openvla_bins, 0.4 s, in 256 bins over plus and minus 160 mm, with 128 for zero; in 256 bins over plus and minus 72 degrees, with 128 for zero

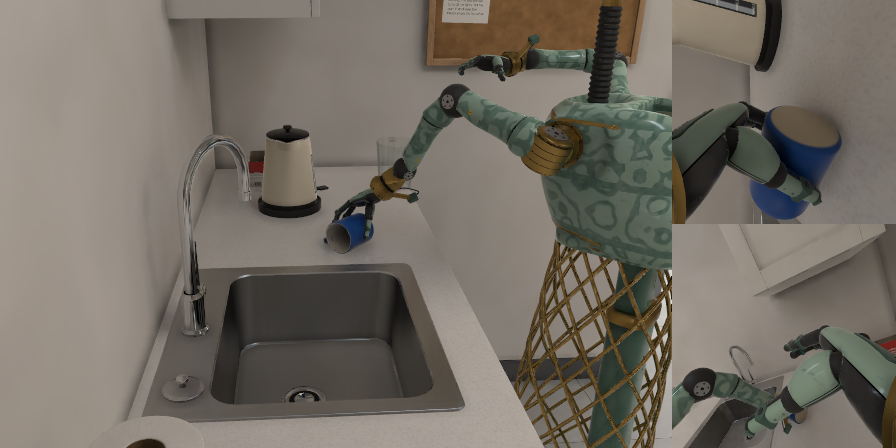R 364 -373 1618, -33 58 -74, -94 -27 21, 81, tips 13 -10 103, 18 89 104, 3 90 105. L 39 15 1602, -33 94 -3, 75 24 -61, 76, tips 13 5 105, 17 -85 105, 3 -81 106. Camera 1566, 0 -93 -37

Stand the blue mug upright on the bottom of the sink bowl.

128 128 128 128 128 128 255 128 128 128 128 128 128 128 128 128 128 128 128 128 128 128 255 128 145 120 128 112 119 128 111 123
